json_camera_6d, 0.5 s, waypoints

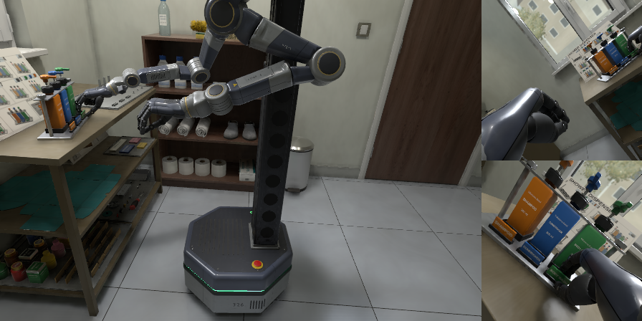R -646 -197 1243, -44 85 28, -83 -26 -49, 14, tips 17 47 122, 21 78 127, 4 74 125, -10 38 59, -22 37 54. L -276 -92 865, -62 71 35, 79 55 28, 0, tips 14 -48 123, 21 -55 125, 4 -51 125, -13 -51 122, -28 -53 109. Base. Camera 1199, 5 -89 -45
{"right": {"position": [-0.646, -0.197, 1.243], "rotation": [0.347, 0.449, -0.824, -0.831, -0.261, -0.492], "gripper": 0.014, "thumb": [0.017, 0.047, 0.122], "index": [0.021, 0.078, 0.127], "middle": [0.004, 0.074, 0.125], "ring": [-0.010, 0.038, 0.059], "little": [-0.022, 0.037, 0.054]}, "left": {"position": [-0.276, -0.092, 0.865], "rotation": [-0.006, -0.449, 0.894, 0.788, 0.548, 0.281], "gripper": 0.000, "thumb": [0.014, -0.048, 0.123], "index": [0.021, -0.055, 0.125], "middle": [0.004, -0.051, 0.125], "ring": [-0.013, -0.051, 0.122], "little": [-0.028, -0.053, 0.109]}, "base": [0.000, 0.000, 0.000]}

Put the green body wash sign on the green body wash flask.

{"right": {"position": [-0.641, -0.215, 1.234], "rotation": [0.345, 0.452, -0.822, -0.829, -0.264, -0.493], "gripper": 0.017, "thumb": [0.016, 0.047, 0.122], "index": [0.021, 0.077, 0.127], "middle": [0.004, 0.080, 0.126], "ring": [-0.010, 0.038, 0.059], "little": [-0.021, 0.037, 0.055]}, "left": {"position": [-0.275, -0.093, 0.866], "rotation": [-0.005, -0.449, 0.893, 0.786, 0.551, 0.281], "gripper": 0.000, "thumb": [0.016, -0.054, 0.120], "index": [0.020, -0.047, 0.123], "middle": [0.004, -0.048, 0.124], "ring": [-0.013, -0.051, 0.122], "little": [-0.028, -0.053, 0.109]}, "base": [0.000, 0.000, 0.000]}
